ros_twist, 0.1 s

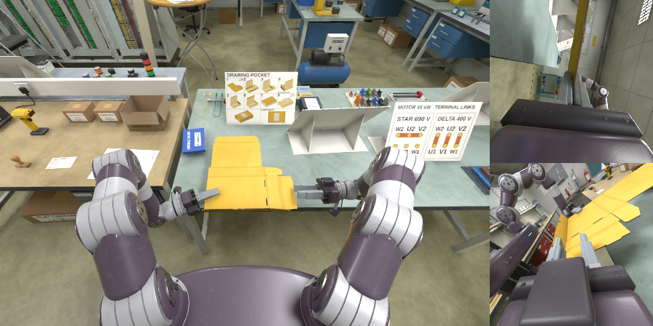R 409 -195 205, -3 100 -1, 90 2 -43, 34. L 428 108 162, 42 -91 0, 0 0 100, 7. Base. Head 0 50. Camera 20 -1 828, 64 0 -77, 0 -100 0

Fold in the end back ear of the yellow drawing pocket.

right_twist: {linear: {x: 0.186, y: -0.004, z: -0.025}, angular: {x: 0.00, y: 1.66, z: -0.02}}
right_gripper: {position: 0.034}
left_twist: {linear: {x: 0.000, y: 0.000, z: 0.000}, angular: {x: 0.00, y: 0.00, z: 0.00}}
left_gripper: {position: 0.000}
cmd_vel: {linear: {x: 0.000, y: 0.000}, angular: {z: 0.00}}
head: {pan: 0.00, tilt: 0.00}
